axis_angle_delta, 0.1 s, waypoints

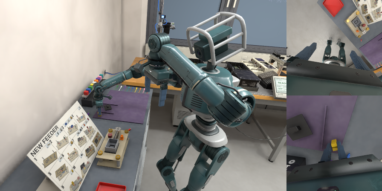R 513 -493 36, 0 0 -100, 12 99 0, 20. L 403 105 476, 0 0 -100, 0 -100 0, 110. Base. Camera 721 656 824, -39 -79 -48, -91 41 5

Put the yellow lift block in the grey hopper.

right position: 0.0 0.0 0.0; rotation: 0.67 0.72 -0.21 0.4; gripper: 0.0
left position: 0.0 0.0 -0.1
base: 0.0 0.0 0.0
